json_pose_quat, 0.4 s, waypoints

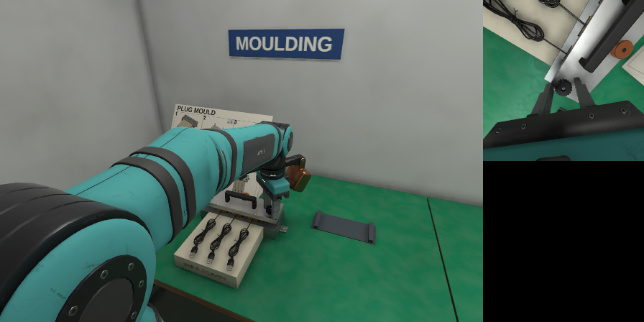R 477 -140 881, 0 0 -100, 90 43 0, 41. Base. Camera -141 -118 1382, 87 8 -48, 8 -100 -3
{"arm": {"position": [0.477, -0.140, 0.881], "rotation": [0.000, 0.532, 0.847, 0.001], "gripper": 0.041}, "base": [0.000, 0.000, 0.000]}

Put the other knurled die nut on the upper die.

{"arm": {"position": [0.477, -0.140, 0.883], "rotation": [-0.001, 0.528, 0.849, 0.001], "gripper": 0.046}}
